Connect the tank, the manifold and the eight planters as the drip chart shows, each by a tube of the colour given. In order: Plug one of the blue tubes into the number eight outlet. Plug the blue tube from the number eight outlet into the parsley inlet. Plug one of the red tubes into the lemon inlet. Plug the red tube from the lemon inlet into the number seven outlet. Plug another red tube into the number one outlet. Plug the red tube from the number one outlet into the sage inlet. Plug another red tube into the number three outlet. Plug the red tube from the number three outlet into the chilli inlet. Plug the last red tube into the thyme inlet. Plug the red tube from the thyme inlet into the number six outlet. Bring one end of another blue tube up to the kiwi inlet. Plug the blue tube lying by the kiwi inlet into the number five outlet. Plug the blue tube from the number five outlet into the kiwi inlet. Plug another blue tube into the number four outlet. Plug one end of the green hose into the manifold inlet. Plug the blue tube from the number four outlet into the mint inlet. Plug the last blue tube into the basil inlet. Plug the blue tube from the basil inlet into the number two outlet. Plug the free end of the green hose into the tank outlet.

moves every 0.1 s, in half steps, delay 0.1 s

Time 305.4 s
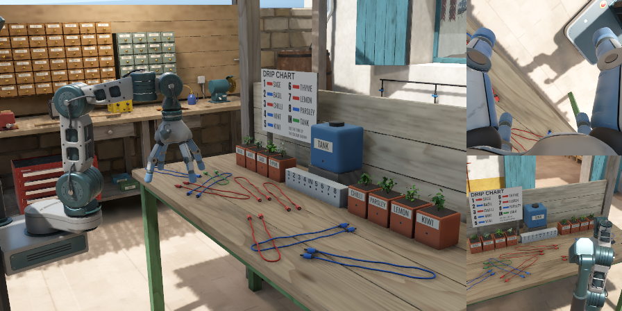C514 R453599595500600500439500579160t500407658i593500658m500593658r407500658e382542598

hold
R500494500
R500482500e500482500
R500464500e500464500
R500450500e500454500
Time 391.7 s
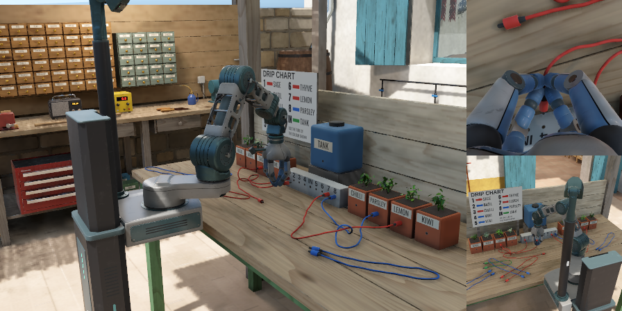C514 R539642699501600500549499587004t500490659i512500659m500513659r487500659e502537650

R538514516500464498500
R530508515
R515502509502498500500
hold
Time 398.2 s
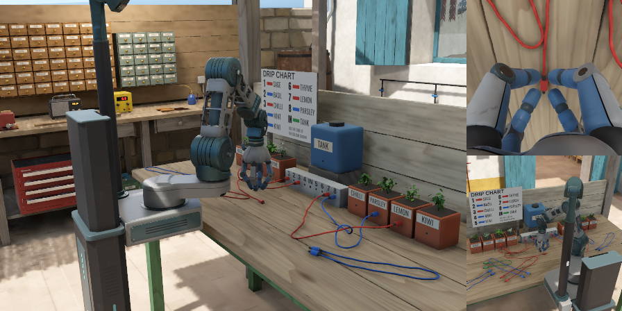C514 R518643688500600499595500470023t500479658i521500657m500521658r479500657e492530642

R498540504
R500532500
R502526500
R500516500500500500500
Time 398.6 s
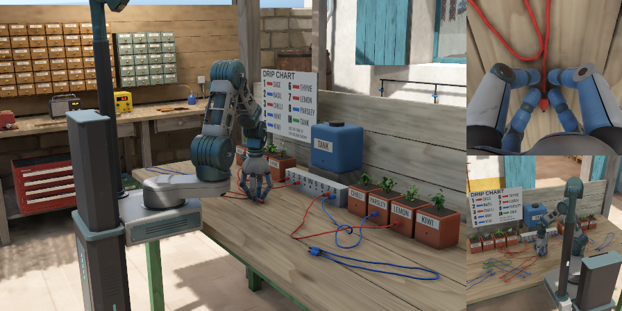C514 R518653689500600500595500470023t500479658i521500657m500521658r479500657e495532648

Rt500505500i495500500m500495500r505500500
Rr504500500
Rr505500500
R502514498t500505500i495500500m500496500r504500500
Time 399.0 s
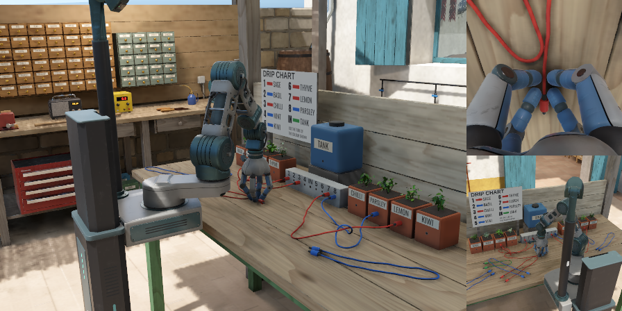C514 R518653689500600500595500470019t500481657i519500657m500519657r481500657e495533649

Rm500496500r504500500
Rt500504500i496500500m500496500r504500500
Rt500505500i495500500m500495500r504500500
Rm500495500r505500500
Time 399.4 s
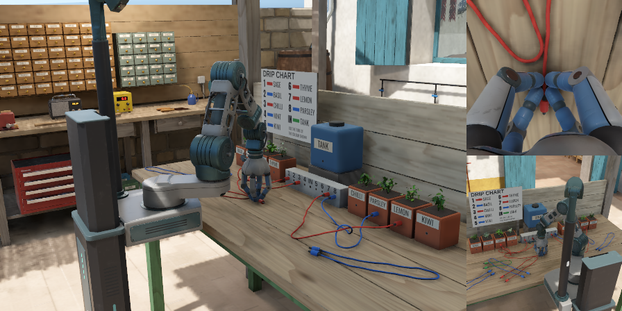C514 R518653689500600500595500470010t500486658i515500658m500515658r485500657e495533648

Rt500506500i494500500m500494500r506500500
Rt500501499i493500499m500493499r507500499
Ri492500499m500492499r508500499
Ri496500498m500496498r507500498
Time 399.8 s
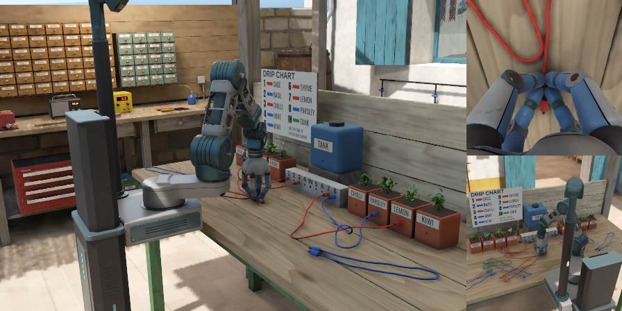C514 R518653689500600501595500470007t500488659i514500659m500514659r486500659e495532648

R500516498t500507498i492500496m500492496r508500496
R500508496t500507498i492500495r508500495
R502496498m500492496
R502484498
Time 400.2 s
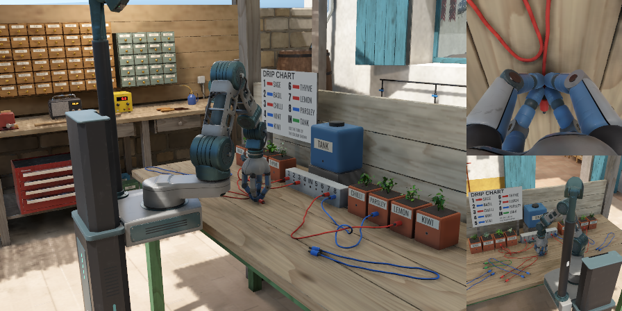C514 R518653689500600500595500470005t500489659i512500659m500513659r487500659e495532648

R500470498
R500462498
R502460500
R502474500
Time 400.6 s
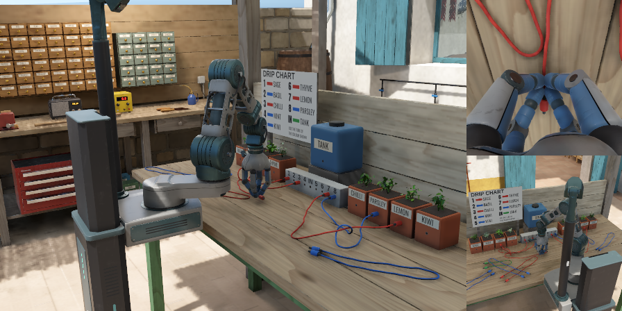C514 R518647688500600500595500470005t500489659i512500659m500513659r487500659e493531644

hold
hold
hold
hold
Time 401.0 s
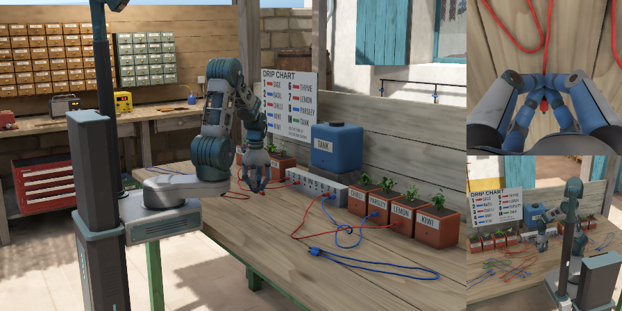C514 R518644688500600500595500470005t500489659i512500659m500513659r487500659e492530642

R488488483500498500500t500506497i492500496m500491496r509500496
R478474462500494500500t500507497i491500496m500490495r509500495
R478462436500482500500
R482460417500470500500
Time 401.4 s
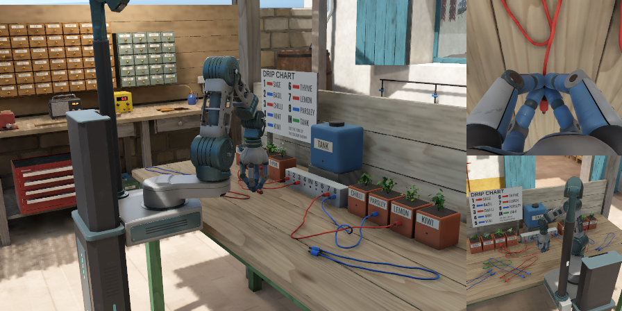C514 R515640683500600500596500473005t500489658i512500659m500513659r487500659e489528638

R497464406500460500500
R513468402498454500500r510500495
R529476405498450500500
R542484410498446500500
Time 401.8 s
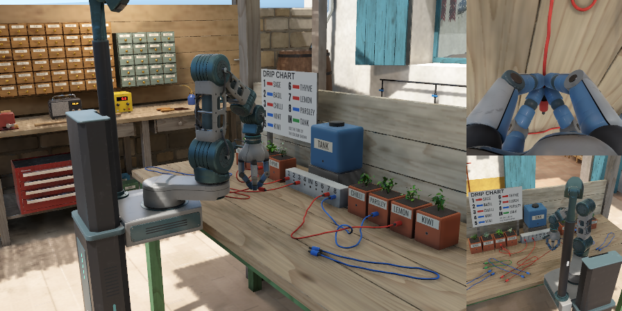C514 R515634666501600501600499499004t500489659i511500659m500513659r487500659e482525618

R550492413498444500500
R557498420498444500500
R563504426498444500500
R566508429498442498500
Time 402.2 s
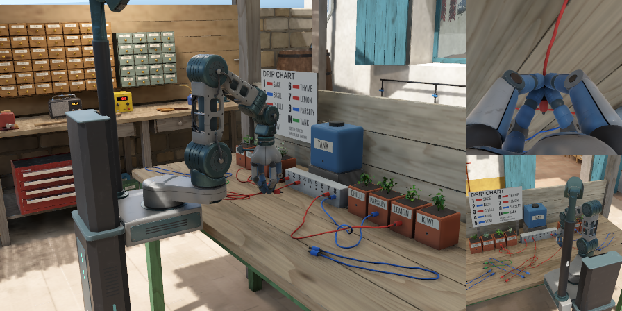C514 R527631645500600501590499543004t500489659i511500659m500513659r487500659e480525608

R570512433498442498500
R574514439500444498500
R583518446500446498500
R590520453500448498500
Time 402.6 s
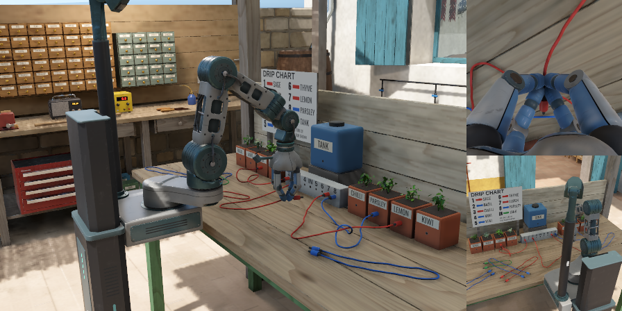C514 R543634631501600501565499576004t500489659i511500659m500513659r487500659e487527607

R595522467500450498500
R601526480500456498500
R604530498500466496500
R606530512500476496500e582552520
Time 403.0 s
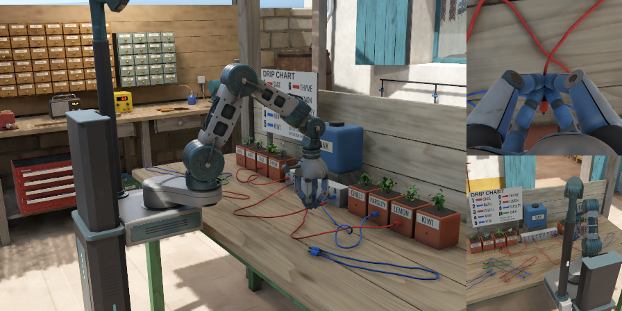C514 R563639625500600501535499593004t500489659i511500659m500513659r488500659e503533608

R597526523498486498500e573552525
R583520526
R561512528
R543506526
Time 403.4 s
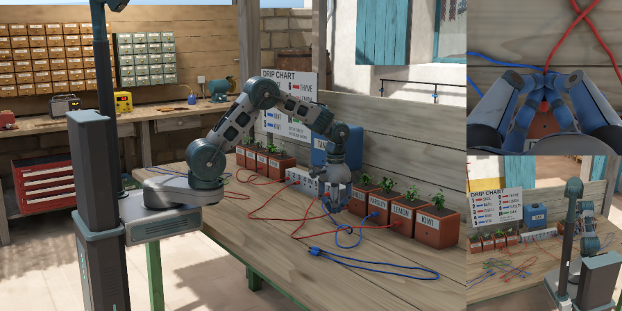C514 R581644628500600501527499596004t500489659i511500659m500513659r488500659e519543613

R522502516
R507500507
hold
hold
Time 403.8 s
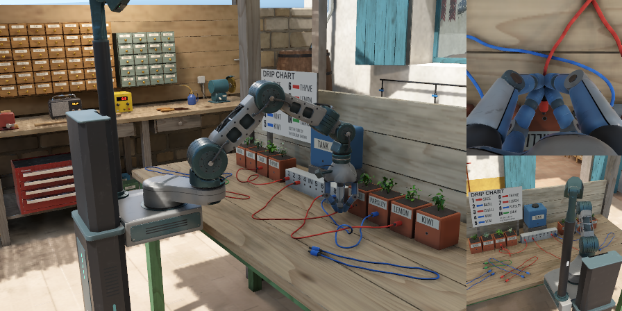C514 R587645631501600500527499596004t500489659i511500659m500513659r488500659e524547615

hold
R507500505498498504500
R513498509495494511500
R517500508
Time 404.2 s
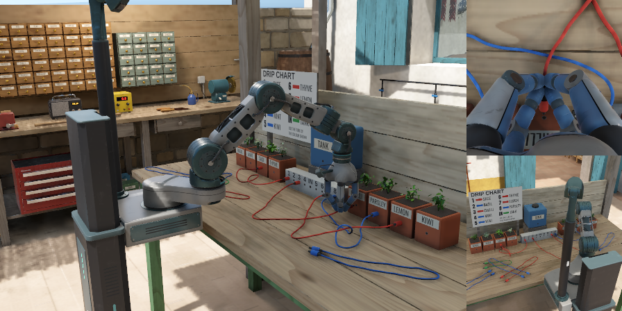C514 R587645632499600500526501596004t500489659i511500659m500513659r488500659e524547616

R515502507498498504500
R511500505
R509500505
hold
